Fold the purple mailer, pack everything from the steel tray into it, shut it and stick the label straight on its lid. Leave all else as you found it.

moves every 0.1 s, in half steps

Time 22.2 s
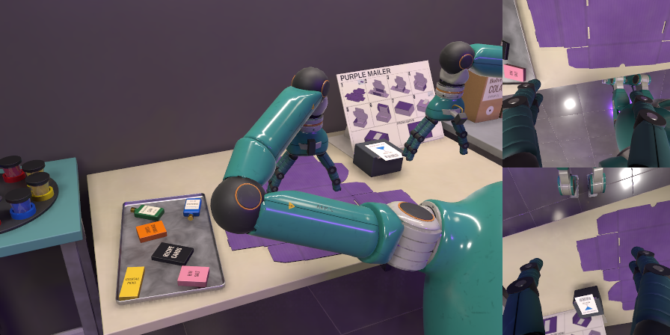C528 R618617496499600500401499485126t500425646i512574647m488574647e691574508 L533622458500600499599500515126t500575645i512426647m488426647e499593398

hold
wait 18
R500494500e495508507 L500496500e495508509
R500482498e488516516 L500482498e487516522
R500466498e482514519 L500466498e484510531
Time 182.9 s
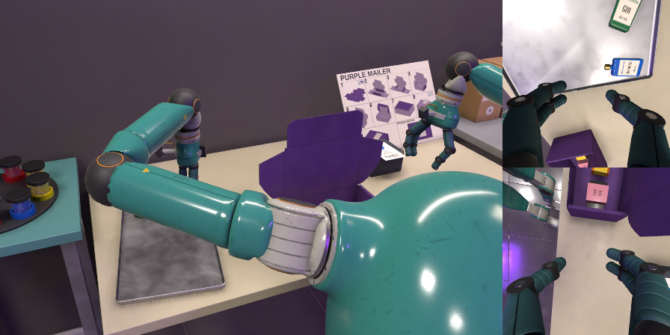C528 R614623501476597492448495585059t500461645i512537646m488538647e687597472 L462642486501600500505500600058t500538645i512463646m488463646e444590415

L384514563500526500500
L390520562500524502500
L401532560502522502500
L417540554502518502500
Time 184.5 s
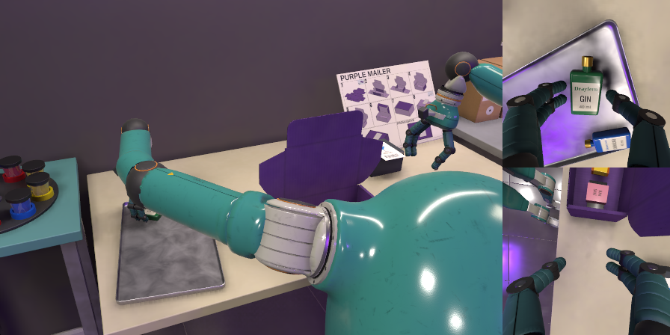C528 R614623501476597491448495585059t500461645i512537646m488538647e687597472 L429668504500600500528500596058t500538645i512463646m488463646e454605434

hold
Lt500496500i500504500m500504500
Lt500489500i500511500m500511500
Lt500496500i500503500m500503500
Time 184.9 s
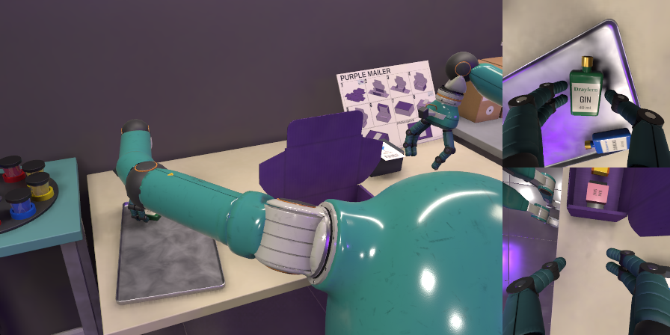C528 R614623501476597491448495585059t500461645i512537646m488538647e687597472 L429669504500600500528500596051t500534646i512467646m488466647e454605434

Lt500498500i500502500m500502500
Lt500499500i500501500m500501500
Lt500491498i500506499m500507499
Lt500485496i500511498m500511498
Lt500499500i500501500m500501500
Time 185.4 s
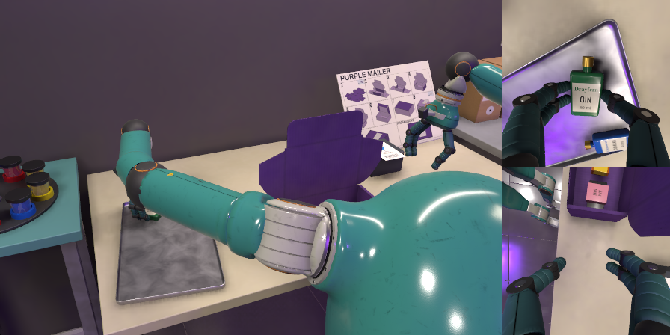C528 R614623501476597491448495585059t500461645i512537646m488538647e687597472 L429669504500600500528500596042t500529645i512470646m488470647e454605434

Lt500494499i500505499m500505499
Lt500488497i500510498m500510498
Lt500483495i500513497m500513497
hold
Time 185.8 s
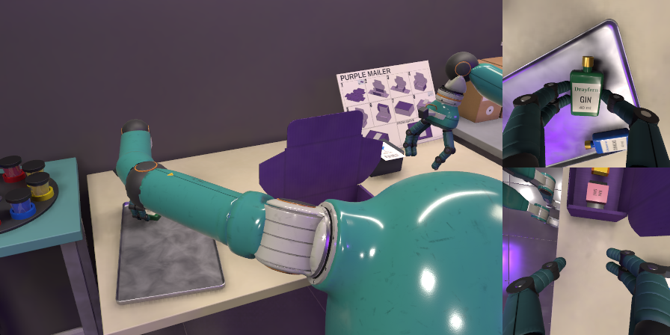C528 R614623501476597491448495585059t500461645i512537646m488538647e687597472 L429669504500600500528500596041t500529645i512471646m488471646e454605434

Li500513497m500513497
hold
hold
L504454497
L511410492500498500500
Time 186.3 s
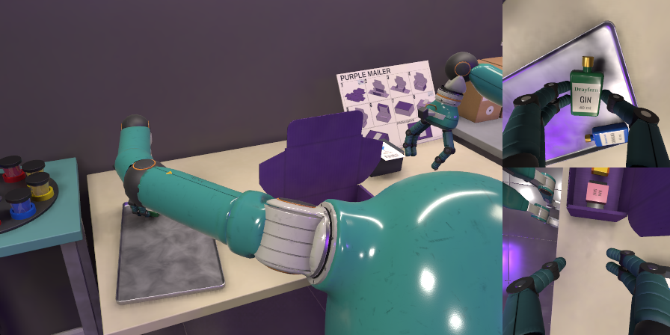C528 R614623501476597491448495585059t500461645i512537646m488538647e687597472 L430662504500600500528500596041t500529645i512471646m488471646e453603433

L537390477500492500500
L567402460500486500500
L592426447500480500500
L609454438498476500500
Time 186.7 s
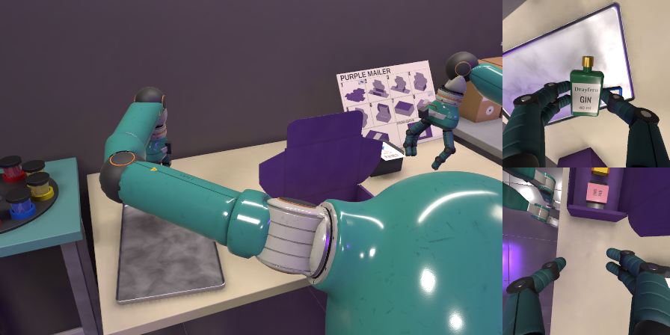C528 R614623501476597491448495585059t500461645i512537646m488538647e687597472 L446644495499600501516499599041t500529645i512471646m488471646e447594422

L620478437498474500500
L624490436498472498500e487478461
L625496438500472498500
L625496438500472498500
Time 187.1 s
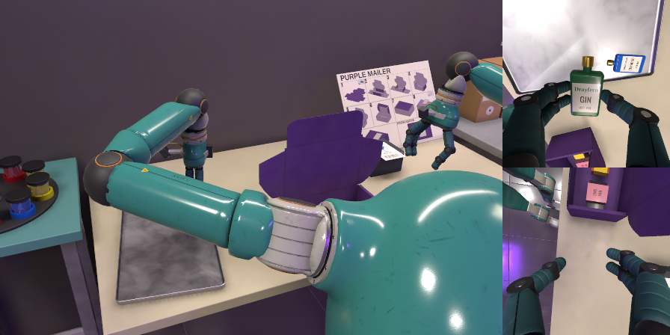C528 R614623501476597491448495585059t500461645i512537646m488538647e687596472 L472641481499600501496499600041t500529645i512471646m488471646e443589413

L627498438498472498500
L627494438498474498500
L627496440500474498500
L627496444500474498500e522506554
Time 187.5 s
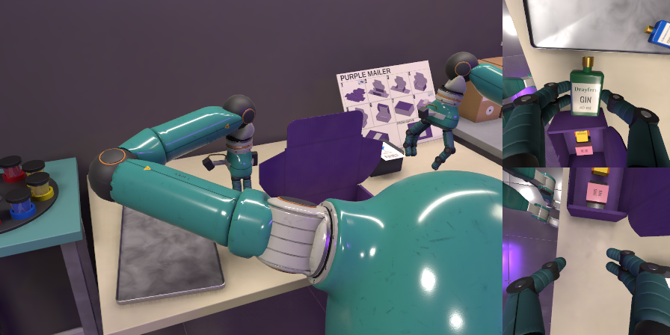C528 R614623501476597491448495585059t500461645i512537646m488538647e687597472 L499640468499600501476499597041t500529645i512471646m488471646e445589416

L634498461500476498500e540506583
L637500485498480498500
L637498515498488498500
L633502538498494498500
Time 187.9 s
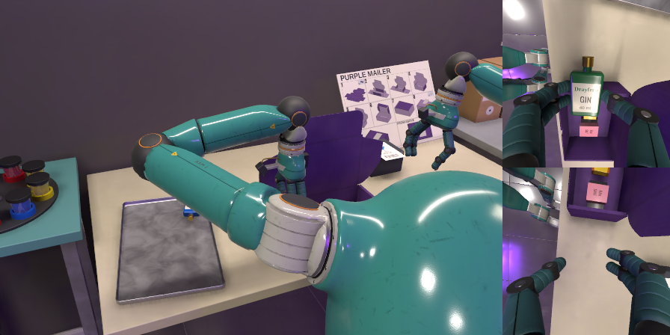C528 R614623501476597491448495585059t500461645i512537646m488538647e687597472 L528640467499600500465500594041t500529645i512471646m488471646e457592438

L629502555
L626504561
L624504563
L622506564
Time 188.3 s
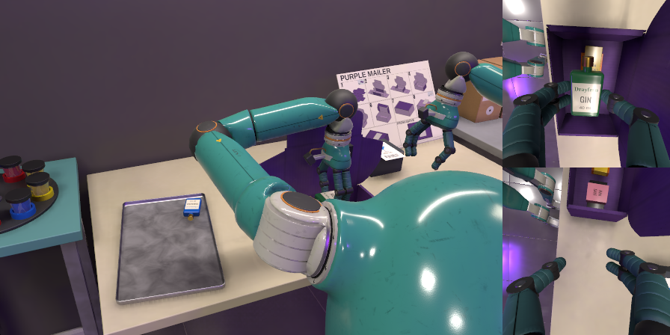C528 R614623501476597491448495585059t500461645i512537646m488538647e687597472 L555641480499600499464501593041t500529645i512471646m488471646e482594459

L613518559502500498500
L596536551
L559566534
L523586517
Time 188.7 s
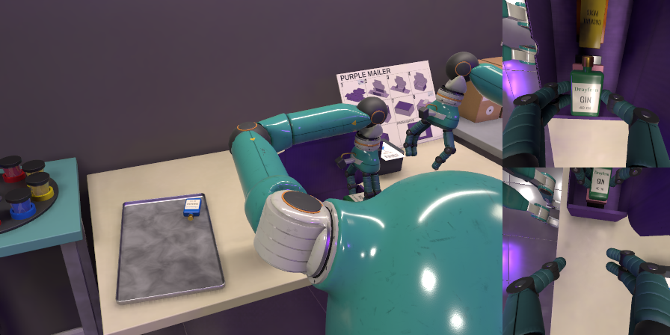C528 R614623501476597491448495585059t500461645i512537646m488538647e687597472 L573651489499600499464500593041t500529645i512471646m488471646e502598466

L503578506
L498558502t500488497i500510498m500510498
L498532500t500496499i500503499m500503499
Lt500501500i500499500m500499500
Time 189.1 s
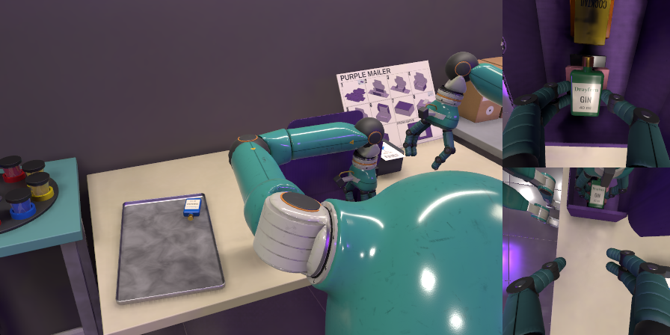C528 R614623501476597491448495585059t500461645i512537646m488538647e687597472 L573662489500600500464500593042t500530645i512470646m488470647e502605466

Lt500502500i500498500m500498500
Lt500503500i500497500m500497500
Lt500504500i500496500m500496500
Lt500505500i500496500m500496500
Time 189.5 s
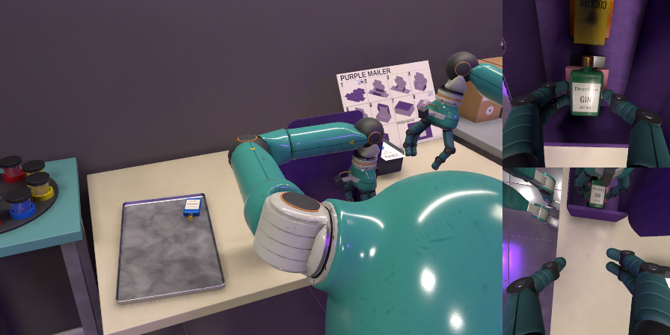C528 R614623501476597491448495585059t500461645i512537646m488538647e687597472 L572662489500600500464500593050t500533645i512467646m488467647e502605466

hold
hold
hold
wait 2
L500450498
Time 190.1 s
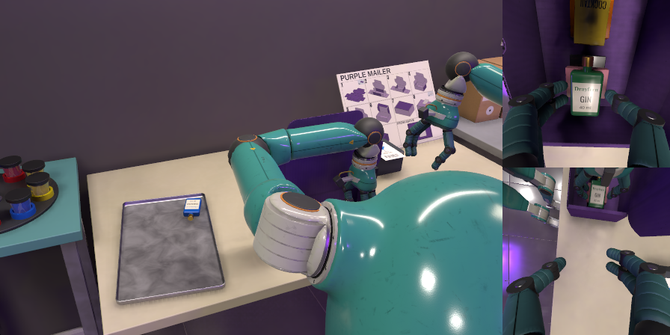C528 R614623501476597491448495585059t500461645i512537646m488538647e687597472 L572661489500600500464500593054t500536645i512465646m488465646e502605466

L493402495500504500500
L465398481500528500500
L430424463500556500500
L398458452498578500500
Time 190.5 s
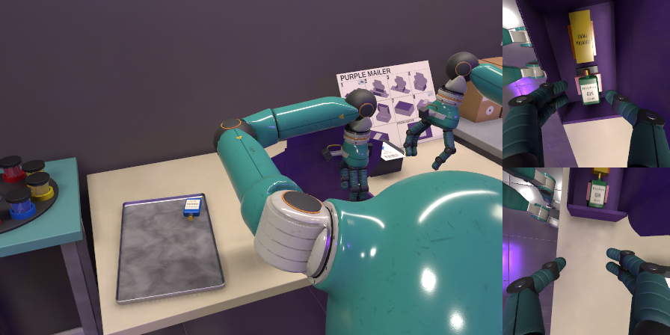C528 R614623501476597491448495585059t500461645i512537646m488538647e687597472 L562641484501600501491499600054t500536645i512465646m488465646e494595464

L381486442498590502500
L374498439498596502500e380498434
L374498437498598502500t500499500i500501500m500501500
L374498437498598502500i500500501m500501500
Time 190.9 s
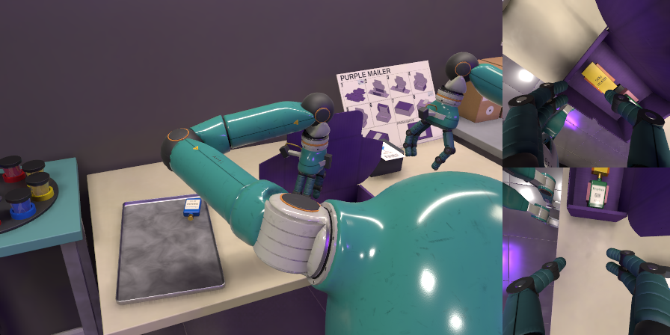C528 R614623501476597491448495585059t500461645i512537646m488538647e687597472 L535640471500600501559499581054t500536645i512465646m488465646e469594450

L374500439498598500500m500500501
L375500445498592500500m500499500
L380500452498586502500m500499500
L380502482498574502500i500500499e441472379
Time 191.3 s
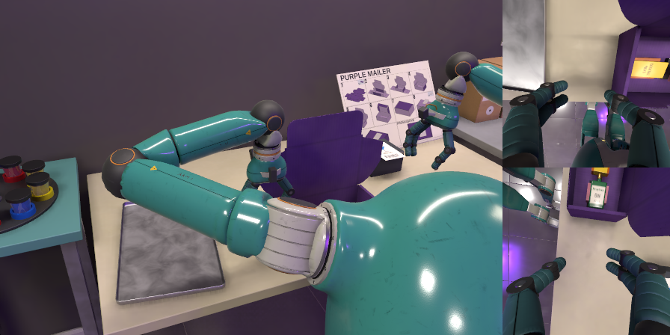C528 R614623501476597491448495585059t500461645i512537646m488538647e687597472 L509640460501600501596499527054t500536645i512465647m488465647e448593424

L377504519498558502500e462472402
L385506559498532500500m500501500
L402508591498506500500
L412510607498492500500
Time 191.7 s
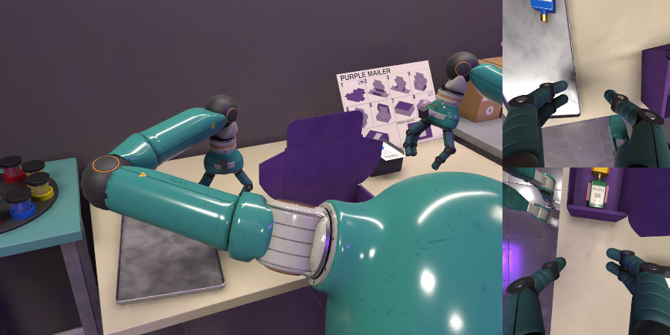C528 R614623501476597492448495585059t500461645i512537646m488538647e687597472 L485641474501600499599499510054t500536645i512465646m488465647e443590412

L417510613500488502500
L420512610502490502500
L422516610502494502500
L427530599500510502500
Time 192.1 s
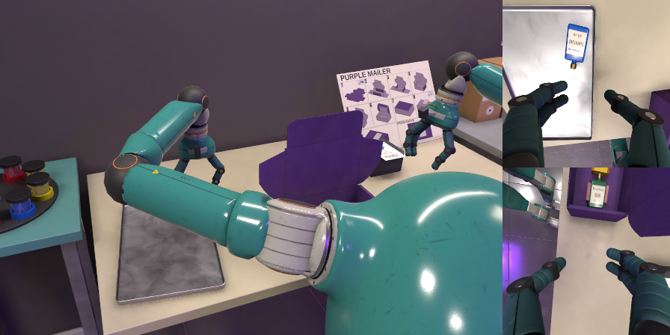C528 R614623501476597492448495585059t500461645i512537646m488538647e687597472 L467645497501600499599499515054t500536645i512465646m488465647e448596424

L435544586502528502500
L459536554502526502500
L485516522
hold
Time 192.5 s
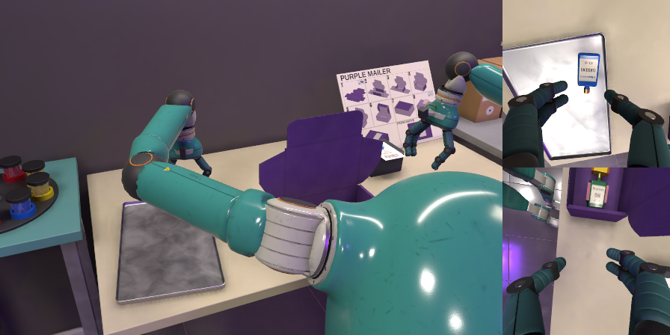C528 R614623501476597492448495585059t500461645i512537646m488538647e687597472 L459650506500600499600500502054t500536645i512465646m488465647e453600433

hold
hold
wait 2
L502500502
hold
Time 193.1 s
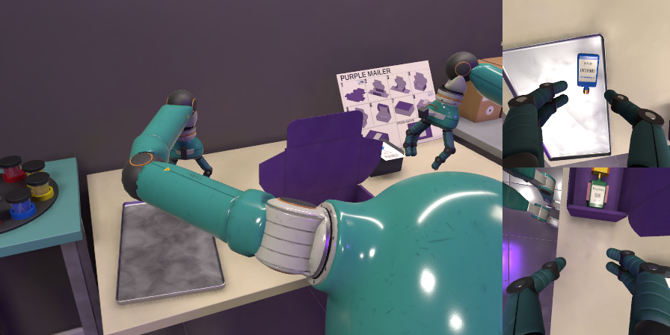C528 R614623501476597491448495585059t500461645i512537646m488538647e687597472 L459650507500600500600500502054t500536645i512465646m488465647e453600433

hold
hold
L499542506
L500584512
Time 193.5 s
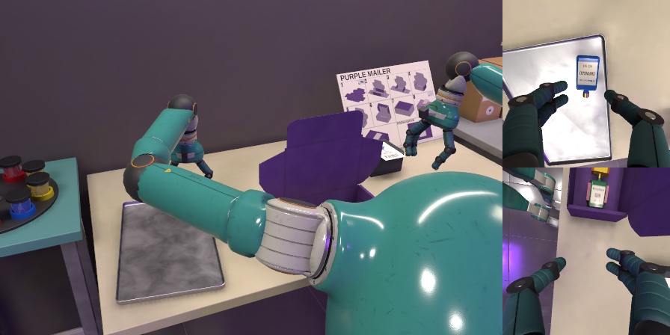C528 R614623501476597492448495585059t500461645i512537646m488538647e687597472 L460657507500600500600500502054t500536645i512465646m488465647e453601433

L499590508
L499568504
L500538500
hold
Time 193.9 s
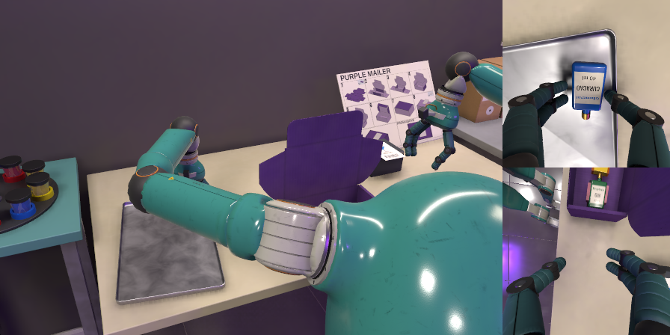C528 R614623501476597491448495585059t500461645i512537646m488538647e687597472 L459669508500600500600500502053t500535645i512465646m488465647e454608434

L500500500
Lt500496501i500504501m500504500
Lm500505500
Lt500495500i500505500m500505500
Lt500494500i500505500m500505500
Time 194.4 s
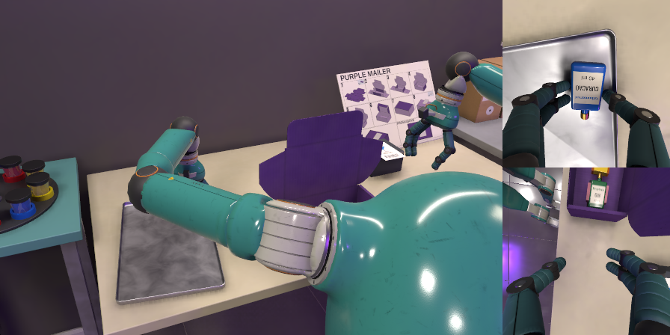C528 R614623501476597491448495585059t500461645i512537646m488538647e687597472 L459669508500600500600500501046t500532646i512469647m488469647e454608434

Lt500498500i500501500m500501500
Lt500493498i500505499m500505499
Lt500487496i500510497m500510497
Lt500483495i500513497m500514497
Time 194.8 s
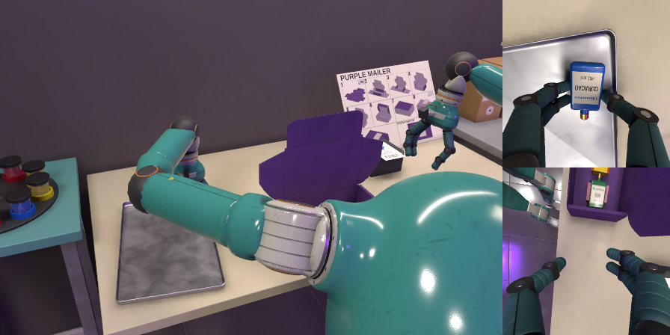C528 R614623501476597491448495585059t500461645i512537646m488538647e687597472 L459669508500600500600500501042t500529645i512471646m488471647e454608434

Lm500513497
Lt500483495i500513497m500514497
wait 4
L500498500
hold
hold
hold
L501456496500498500500
L507412489500494500500
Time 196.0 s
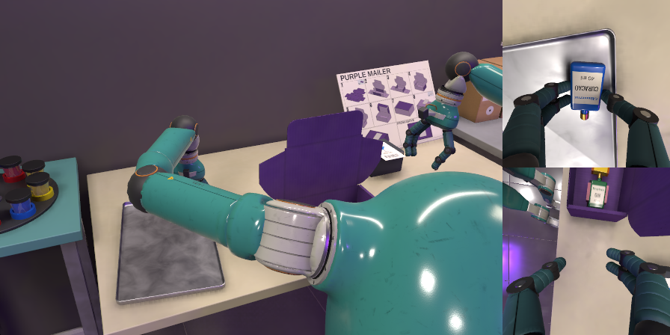C528 R614624501476597491448495585059t500461645i512537646m488538647e687597472 L460665508500600500600500502041t500529645i512471646m488471647e454606434

L524392472500474500500
L546400451500454500500
L562426435500434500500e474460457
L572456423498420500500
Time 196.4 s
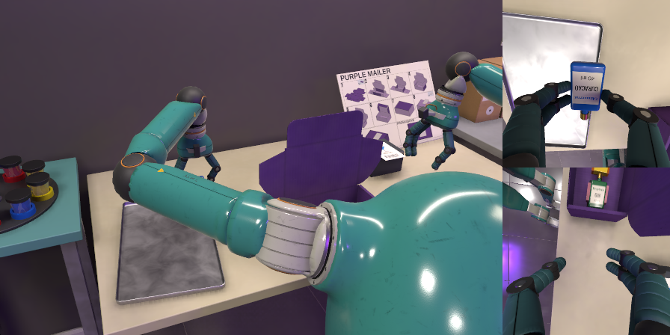C528 R614623501476597491448495585059t500461645i512537646m488538647e687597472 L468645499500600501594500533041t500529645i512471646m488471647e449597427

L578478420498414498500
L580488422500412498500
L582494422500410498500
L582496422498410498500
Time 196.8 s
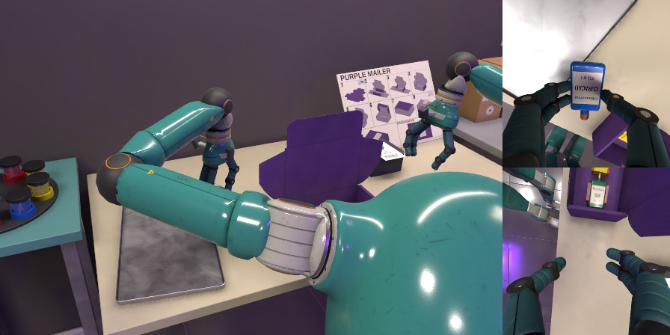C528 R614623501476597491448495585059t500461645i512537646m488538647e687597472 L486641482499600501555499583041t500529645i512471646m488471647e446593420

L582498422498410498500
L587498429500414498500e505482505
L592498437500416498500e511472519
L603498457500426498500
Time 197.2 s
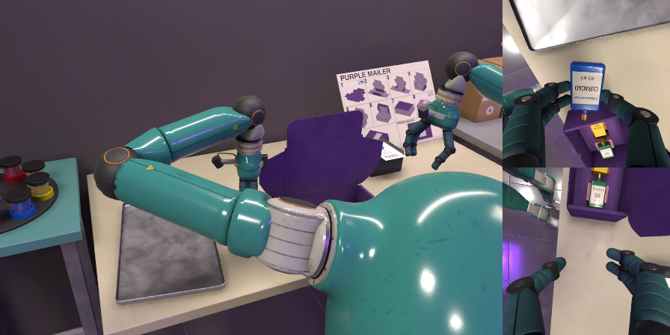C528 R614623501476597492448495585059t500461645i512537646m488538647e687597472 L504640466499600501494499600041t500529645i512471646m488471647e446589420

L619500487498442498500
L628502520498460498500
L624504549
L614514563500494498500
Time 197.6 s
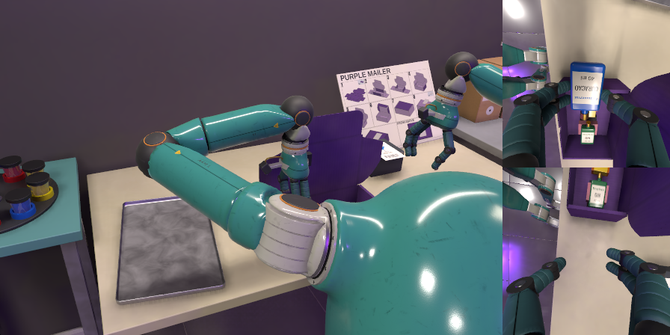C528 R614623501476597491448495585059t500461645i512537646m488538647e687597472 L530640469500600500465500594041t500529645i512471646m488471647e462593443

L601530561
L573552544e568526551
L536576523
L509582509
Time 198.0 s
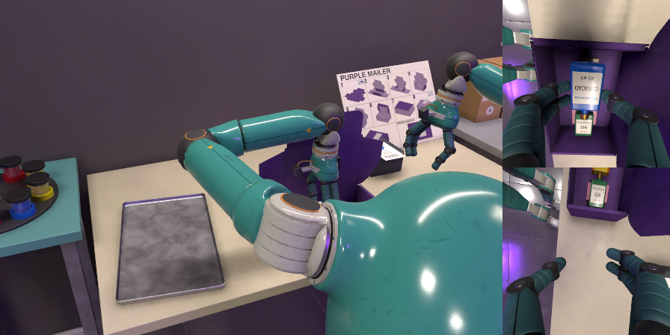C528 R614623501476597491448495585059t500461645i512537646m488538647e687597472 L546651479500600499464500593041t500529645i512471646m488471647e476599455

L498568502
L498542500t500491498i500506499m500507499
L500518500t500501500i500501500m500501500
L500504500t500502500i500499500m500499500
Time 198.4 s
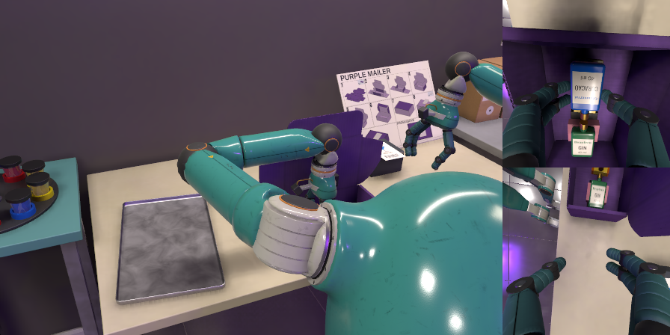C528 R614623501476597491448495585059t500461645i512537646m488538647e687597472 L546661479500600500464500593042t500530645i512471647m488471647e476605455

Lt500502500i500497500m500497500
Lt500503500i500496500m500496500
Lt500505500i500495500m500495500
hold
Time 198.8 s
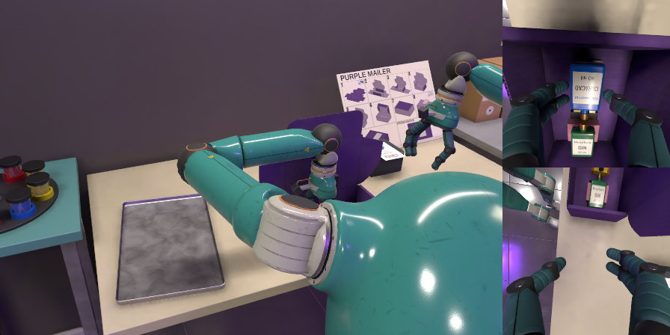C528 R614623501476597491448495585059t500461645i512537646m488538647e687597472 L546661479500600500464500593052t500535646i512466647m488466647e476605455

hold
hold
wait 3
L500454500
L499410496500502500500
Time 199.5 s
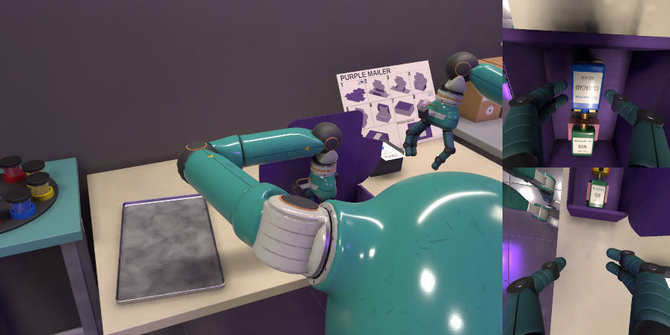C528 R614624501476597491448495585059t500461645i512537646m488538647e687597472 L546658479500600500464500593055t500536646i512465647m488465647e476603455

L490394485502510500500
L478400471504524499500m500501500
L456416448510546499500t500496499i500503499m500503499
L438438430516568498500t500497500i500503500m500503500
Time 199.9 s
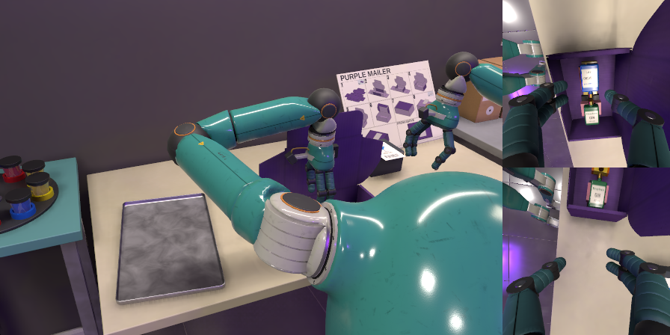C528 R614623501476597491448495585059t500461645i512537646m488538647e687597472 L541636473502600504482496598054t500536645i512465646m488466647e470592451

L427454440518582496500t500493499i500505499m500505499e413474411
L426464464518588496500t500498500i500502500m500503500
L430472494518588496500t500496500i500503500m500503500
L435480515518586496500t500499501
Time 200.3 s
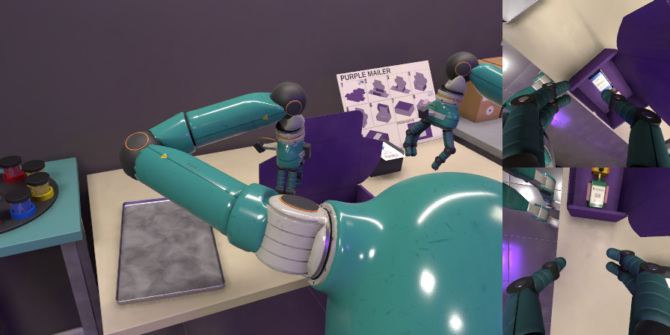C528 R614623501476597491448495585059t500461645i512537646m488538647e687597472 L526628465512598515542481589045t500531645i512469646m488470646e452588430

L437482527518584496500t500497500i500502500m500502500
L439484529518582496500t500499500
Re500500500 L438484531518584496500t500497499i500502500m500502500e476520447
L438482531520586495500t500500501i500500501m500500501
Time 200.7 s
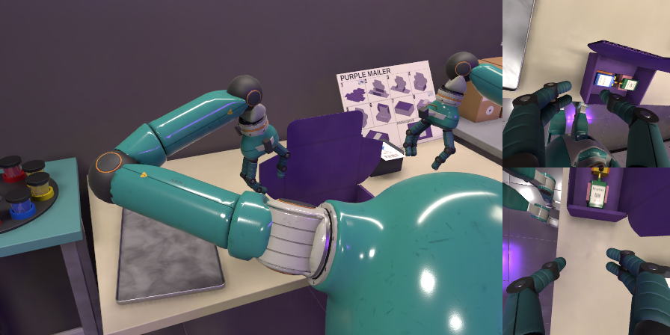C528 R614623501476597492448495585059t500461645i512537646m488538647e687597472 L513624471526595517584469544041t500529645i512471646m488471646e444591415

L455488522516564496500t500498500i500501500m500501500
L479496509508530499500t500501500i500501500
L496498503t500501500i500501500
hold
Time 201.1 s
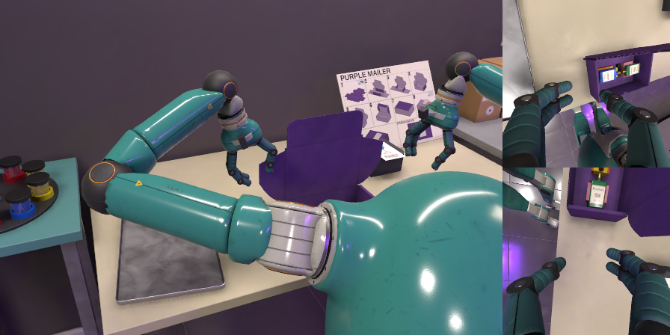C528 R614623501476597491448495585059t500461645i512537646m488538647e687597472 L507622474533593515592465516040t500528645i512472646m488472646e443592412

hold
B496498503
B486492509
B473485518
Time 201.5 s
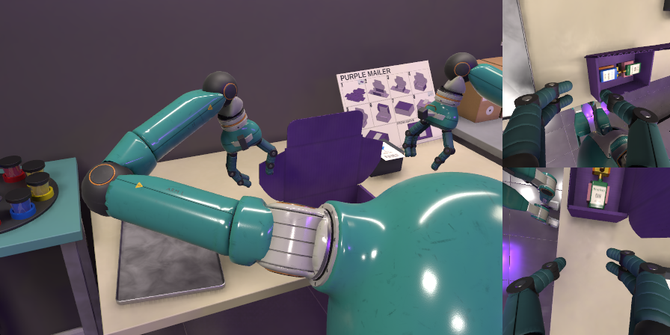C528 R613624500476597491447495585059t500461645i512537646m488538647e688597471 L507623472532593515592465517040t500529645i512472646m488472646e444593408

B461478526
L505496493 B453473532
B450471534
B451471533
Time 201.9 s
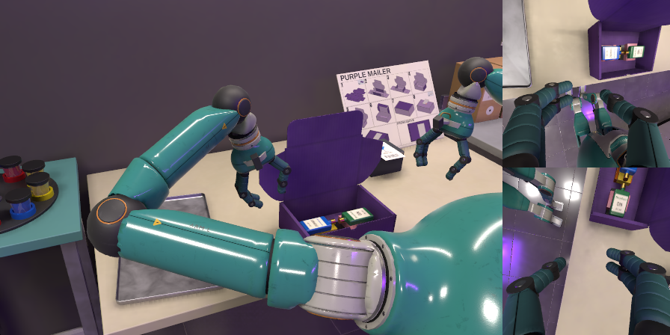C528 R618623486477597489440495580059t500461645i512537646m488538647e693597464 L514622448531593518590465525040t500529645i512472646m488472646e456592380

B456474530
B465480524
B477487516
B490495507
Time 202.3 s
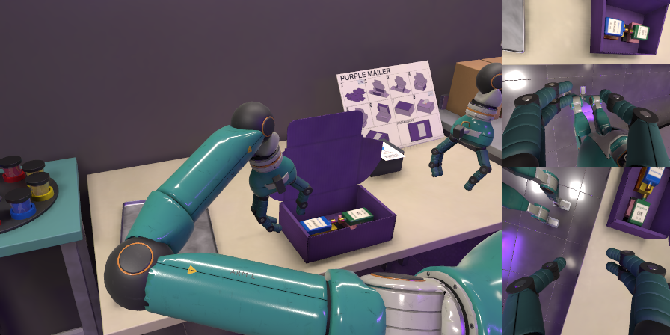C528 R622623474478597488434494575059t500461645i512537646m488538647e699597459 L522621429529593521588466532040t500529645i512472646m488472646e469592357

hold
hold
hold
hold
